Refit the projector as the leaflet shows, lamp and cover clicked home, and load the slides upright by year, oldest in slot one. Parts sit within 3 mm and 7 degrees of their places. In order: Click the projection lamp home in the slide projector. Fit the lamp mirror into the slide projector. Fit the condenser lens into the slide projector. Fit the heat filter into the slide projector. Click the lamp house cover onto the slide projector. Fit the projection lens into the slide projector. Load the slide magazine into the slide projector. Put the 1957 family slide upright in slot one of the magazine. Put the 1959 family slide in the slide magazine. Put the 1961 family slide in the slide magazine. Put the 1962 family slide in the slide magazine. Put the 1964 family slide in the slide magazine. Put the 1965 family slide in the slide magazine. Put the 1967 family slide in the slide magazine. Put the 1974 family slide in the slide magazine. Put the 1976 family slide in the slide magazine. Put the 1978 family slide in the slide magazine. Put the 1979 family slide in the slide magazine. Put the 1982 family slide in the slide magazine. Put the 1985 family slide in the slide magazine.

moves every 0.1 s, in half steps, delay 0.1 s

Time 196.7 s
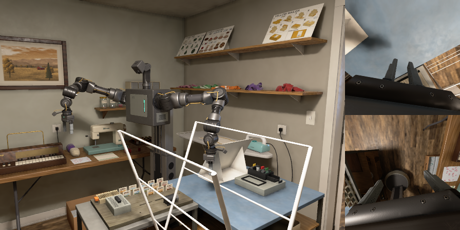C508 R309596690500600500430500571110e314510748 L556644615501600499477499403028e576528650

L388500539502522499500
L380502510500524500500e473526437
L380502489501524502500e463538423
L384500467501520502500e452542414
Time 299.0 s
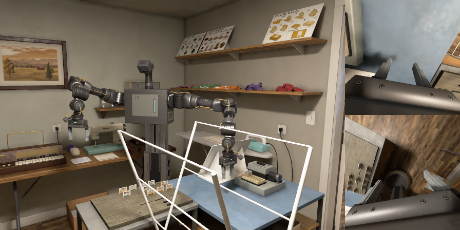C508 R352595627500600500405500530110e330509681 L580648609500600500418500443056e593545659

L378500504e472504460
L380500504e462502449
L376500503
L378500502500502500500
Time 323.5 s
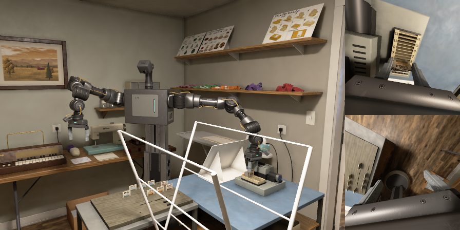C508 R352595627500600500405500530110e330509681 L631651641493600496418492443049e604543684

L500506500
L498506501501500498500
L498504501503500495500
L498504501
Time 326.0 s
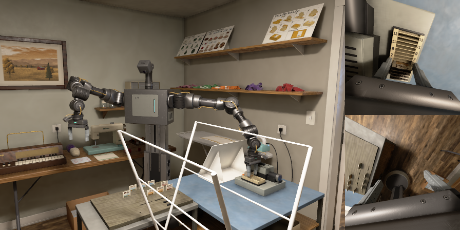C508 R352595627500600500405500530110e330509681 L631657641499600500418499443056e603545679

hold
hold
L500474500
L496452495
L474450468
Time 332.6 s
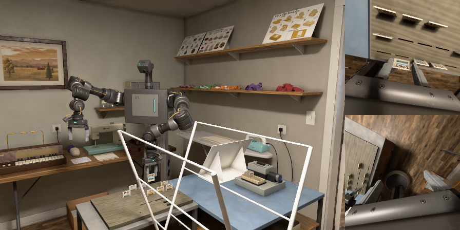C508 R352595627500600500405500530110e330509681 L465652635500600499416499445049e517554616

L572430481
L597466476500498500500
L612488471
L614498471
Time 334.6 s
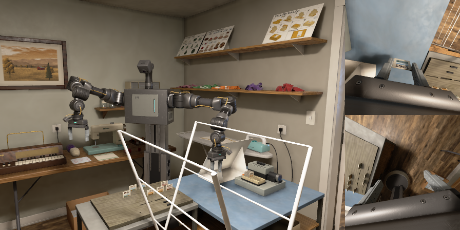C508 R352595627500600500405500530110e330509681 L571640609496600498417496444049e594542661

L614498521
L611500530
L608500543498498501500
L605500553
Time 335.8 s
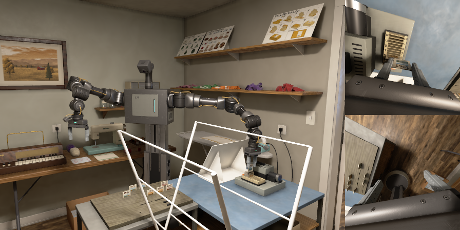C508 R352595627500600500405500530110e330509681 L630641637493600495418492444049e605543686

L509546510
L501538504
L498522501
hold
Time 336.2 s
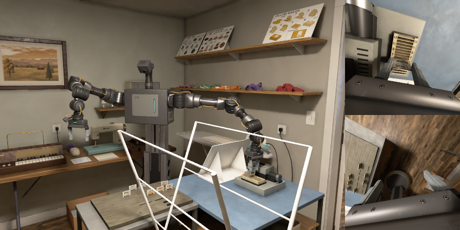C508 R352595627500600500405500530110e330509681 L633649639494600496418492444049e604544683

hold
hold
hold
hold
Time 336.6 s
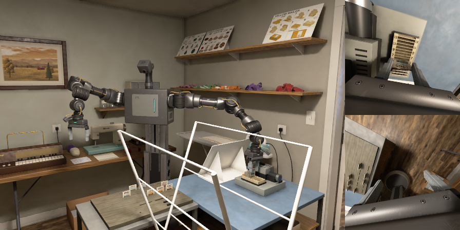C508 R352595627500600500405500530110e330509681 L633650639494600496418492444049e604544683

L498502501
L499506502
L499508502
L501508502
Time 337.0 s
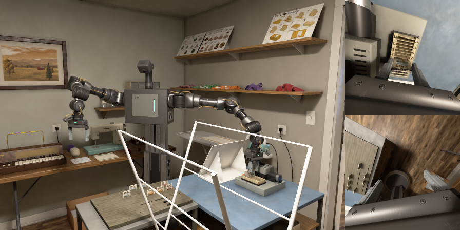C508 R352595627500600500405500530110e330509681 L632651639494600496418492444049e604544683

L502506501
L502506501502500499500
L501506502501500498500
L498506501503500497500
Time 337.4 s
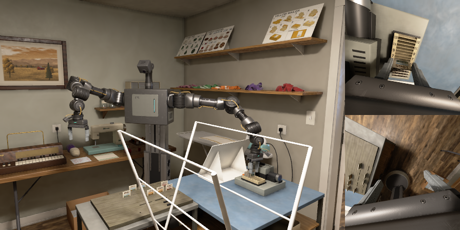C508 R352595627500600500405500530110e330509681 L633652639494600496417493444049e604544681

L498504501
L498504501503500497500
L498504501
L498504501503500497500
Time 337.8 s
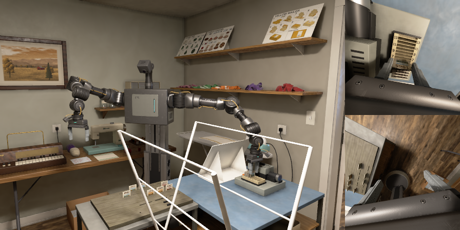C508 R352595627500600500405500530110e330509681 L632653639496600498417496444049e603544680

L498504501503500497500
L498504501
L498504501501500498500
L498504501503500497500
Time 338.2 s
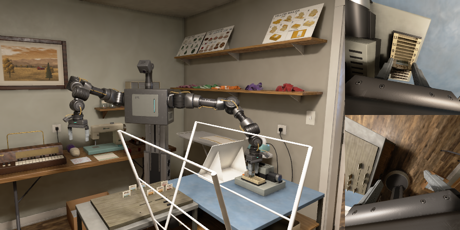C508 R352595627500600500405500530110e330509681 L632654639498600499417498444049e603545679

L498506501
L498508501
L499510502
L498512501
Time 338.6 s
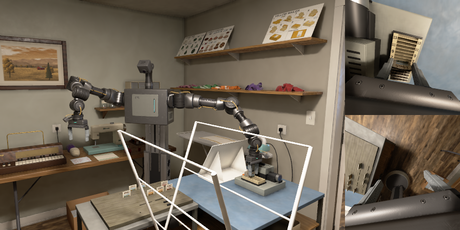C508 R352595627500600500405500530110e330509681 L632655639500600500417500444049e602545678

hold
L501504502
hold
hold
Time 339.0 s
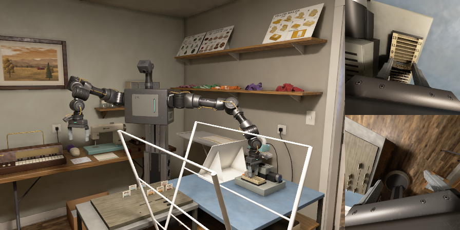C508 R352595627500600500405500530110e330509681 L632657639500600500417500444049e602545676

hold
L498500501500500500510
L498500501500500500507
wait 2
L500500500
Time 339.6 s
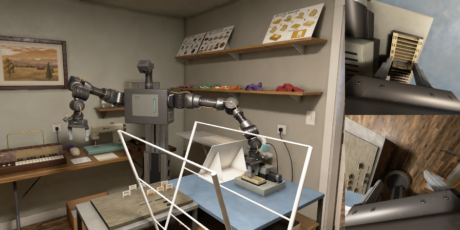C508 R352595627500600500404500530110e330509681 L632657639500600500417500444056e602545677

hold
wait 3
L500476500
L496456495
L474452476
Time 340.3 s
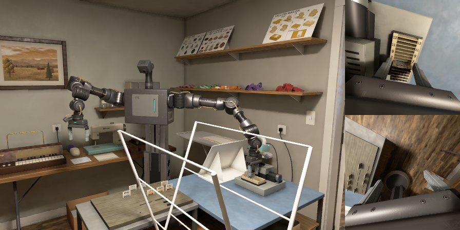C508 R352595627500600500405500530110e330509681 L632654639500600500418500443056e602545677

L447466453
L428482431
L418492420
L414500419
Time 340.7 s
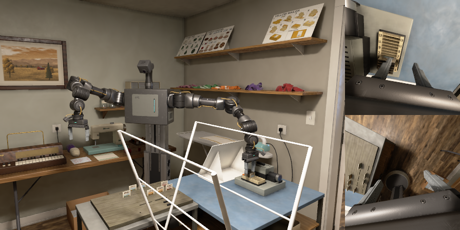C508 R352595627500600500405500530110e330509681 L622648629500600500417499444056e602544678

L413500423
L409500431500502500500
L402498437
L398500451
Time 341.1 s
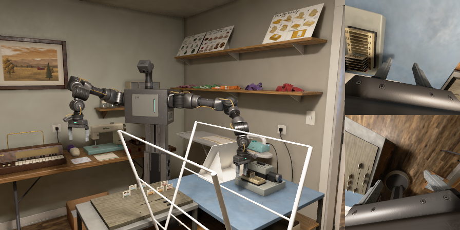C508 R352595627500600500405500530110e330509681 L601648613500600500417500444056e596544664

L393500460
L388500474
L386498487500500500500
L384498503
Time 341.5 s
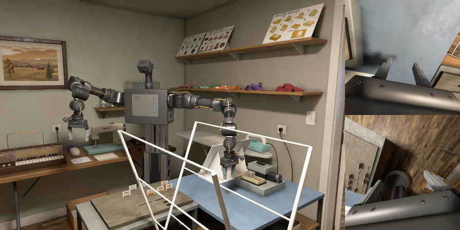C508 R352595627500600500405500530110e330509681 L582648607500600500417500444056e592544658

L384498511
L386500517
L386500517
L387500518
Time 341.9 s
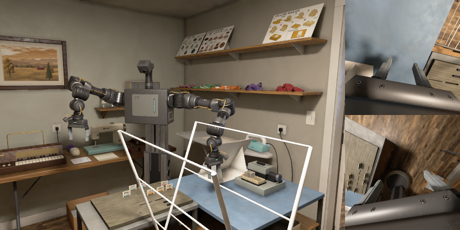C508 R352595627500600500405500530110e330509681 L559648610500600500417500444056e588545653

L387500518
L387500518
L384500517
L387500518
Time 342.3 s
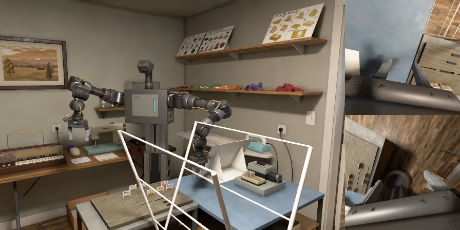C508 R352595627500600500405500530110e330509681 L534648614500600500417500444056e578548641

L387500518e429512442
L387500518e420508440
L389500518
L392508517
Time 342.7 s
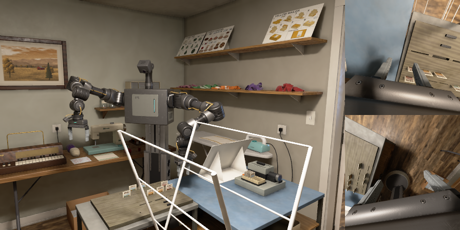C508 R352595627500600500405500530110e330509681 L514648618500600500417500444056e567549633

L403520516
L429538512
L457550508
L480548504
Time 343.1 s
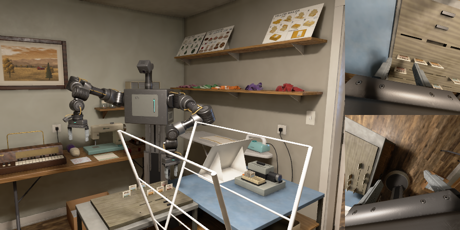C508 R352595627500600500405500530110e330509681 L496655620500600500417500444056e549556624

L492540502
L500522500
L500508500
hold
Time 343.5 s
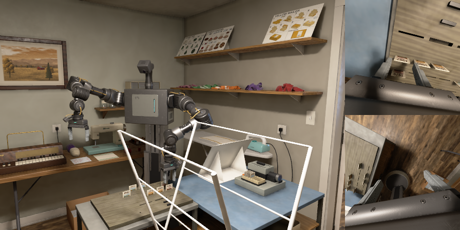C508 R352595627500600500404500530110e330509681 L495660621500600500417500444056e547560624

hold
hold
L502520499
L502540501
L501548502499502498500
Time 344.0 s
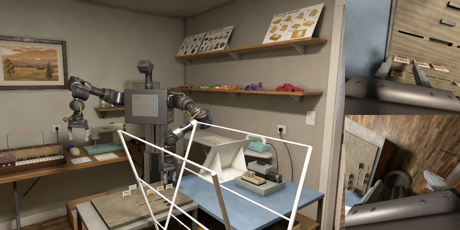C508 R352595627500600500405500530110e330509681 L495661621500600500417500444056e547561624

L498538501
L498522499e494508500
L500508500e498498499
hold
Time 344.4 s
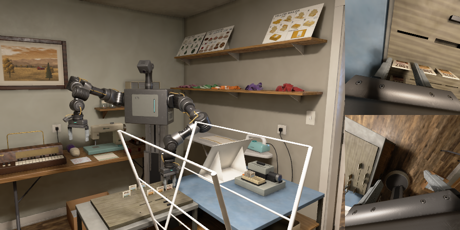C508 R352595627500600500405500530110e330509681 L495669621501600500417501445056e545565625

hold
hold
L500500500500500500490
hold
hold
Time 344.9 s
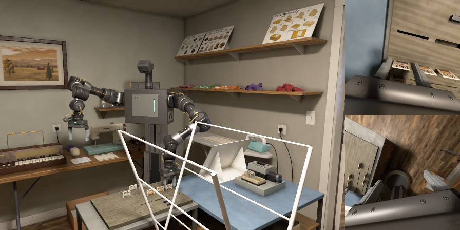C508 R352595627500600500405500530110e330509681 L495669621501600500417500445054e545565624

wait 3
L500500500500500500496
hold
hold
L500474500
L500446500
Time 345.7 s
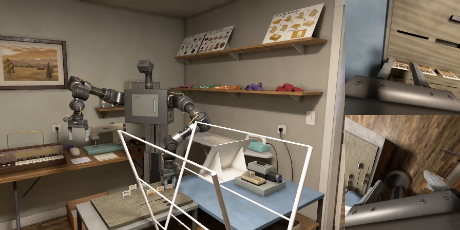C508 R352595627500600500405500530110e330509681 L495669621501600500417501445049e545565624

L500414500
L504398501
L522392496
L550402492
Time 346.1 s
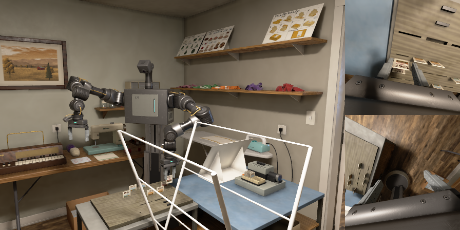C508 R352595627500600500405500530110e330509681 L496649620500600499416500445049e550553624

L582434487501498502500e581444535
L606466484
L620492482
L621498479
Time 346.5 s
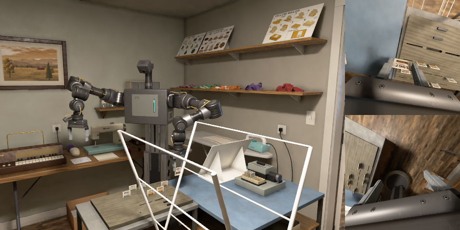C508 R352595627500600500405500530110e330509681 L515640617499600500417499444049e568545633

L621500479498500501500
L617500480
L617500480498500501500
L617500480
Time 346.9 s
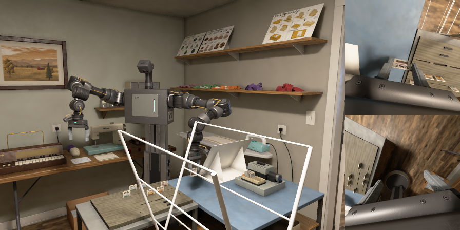C508 R352595627500600500405500530110e330509681 L536640613499600499417498445049e580544643

L619500480498500501500
L619500480
L619498480498500501500
L617498480498498501500e525490534
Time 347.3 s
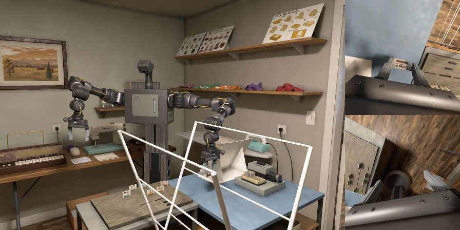C508 R352595627500600500405500530110e330509681 L562640608498600498417497445049e591543656

L618498484498498501500
L619500493498500501500
L621500507498500501500
L618500518498500501500
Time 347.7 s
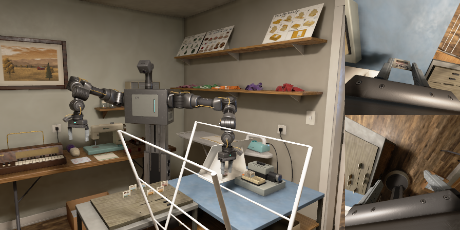C508 R352595627500600500405500530110e330509681 L586640606496600497417496444049e595543662

L616500533498500501500
L610500547498500501500
L603498560
L597498570498498501500
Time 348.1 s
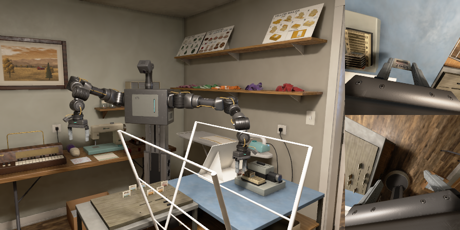C508 R352595627500600500404500530110e330509681 L608640615495600496417494444049e600543671

L591500578
L588500581
L583500578500500500500
L575504570
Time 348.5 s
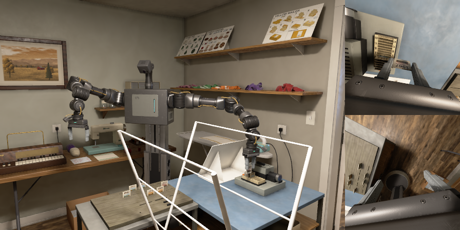C508 R352595627500600500405500530110e330509681 L626640630495600496417493444049e604542681

L552522549498500501500
L529540529
L510546514500500500500
L502540506
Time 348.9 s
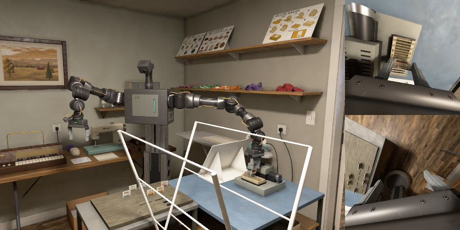C508 R352595627500600500405500530110e330509681 L634646637494600495417492444049e604543683

L498524501
hold
hold
hold
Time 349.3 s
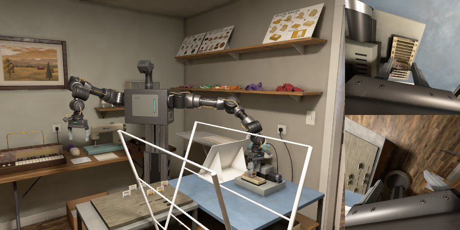C508 R352595627500600500405500530110e330509681 L634650637495600495417493444049e603544680

hold
hold
L498502501
L498506501501500502500
L499508502
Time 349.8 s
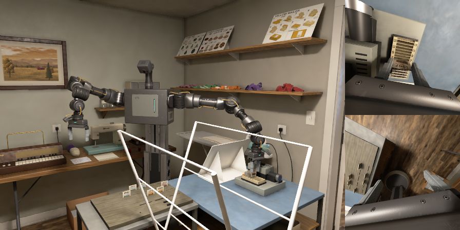C508 R352595627500600500405500530110e330509681 L634650637494600495418493444049e603544680

L501508502
L501506502
L501506502
L501506502501500498500
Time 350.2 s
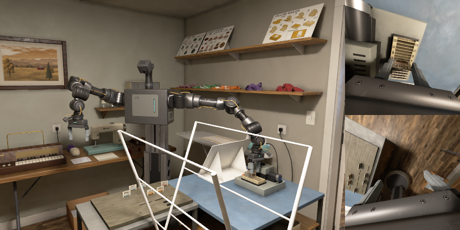C508 R352595627500600500405500530110e330509681 L634652637494600495417492444049e603544679

L499506502503500497500
L498506501503500497500
L498504501503500497500
L496504501503500497500
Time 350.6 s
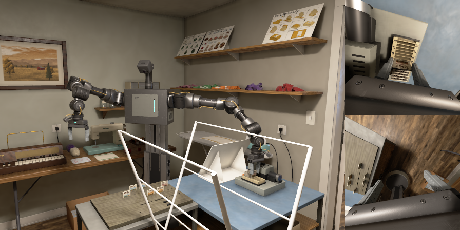C508 R352595627500600500405500530110e330509681 L634653637496600496417494444049e603545679

L496504501503500497500
hold
L498504501503502497500
L498504501
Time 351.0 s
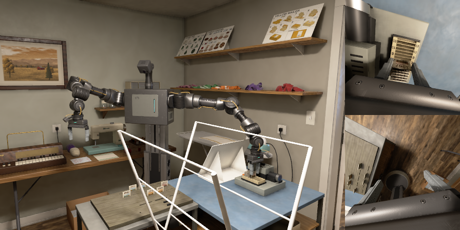C508 R352595627500600500405500530110e330509681 L634654637498600498417497444049e602545678

L498506501503500497500
L499508502
L499510502
L499510502
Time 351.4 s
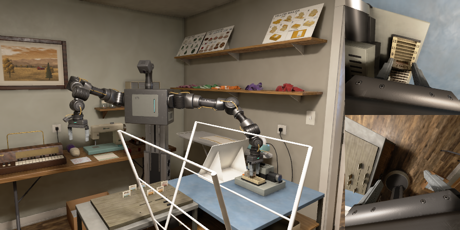C508 R352595627500600500405500530110e330509681 L633655637500600499417499444049e602545676

L499510502
L499508502
hold
hold
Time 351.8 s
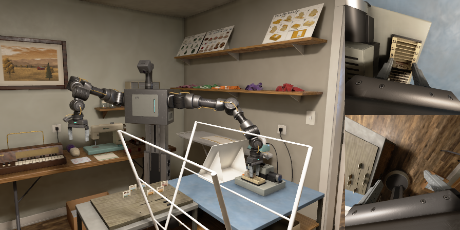C508 R352595627500600500405500530110e330509681 L633657637500600499417499444049e601546676

hold
L500500500500500500500
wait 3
L500500500500500500510
L500500500500500500507
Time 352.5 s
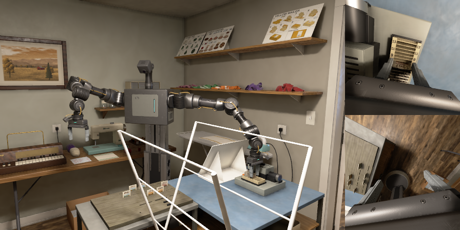C508 R352595627500600500405500530110e330509681 L633657637500600499418500443049e601546675

hold
hold
hold
hold
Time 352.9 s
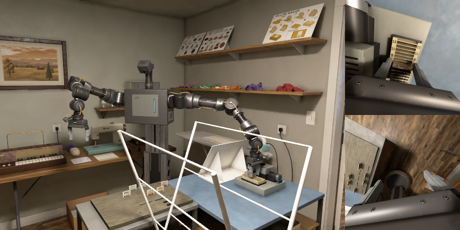C508 R352595627500600500404500530110e330509681 L633657637500600499418500443056e601546675

L498476501501502502500
L493456498
L468452476500500500500
L437468454
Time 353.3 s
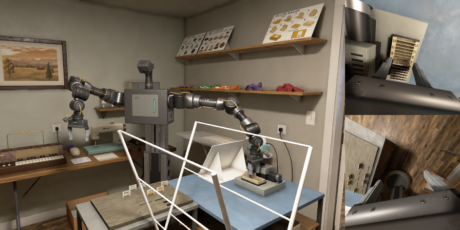C508 R352595627500600500404500530110e330509681 L633651637500600499417499444056e602545678

L416484433
L407494425
L403500424
L401500433
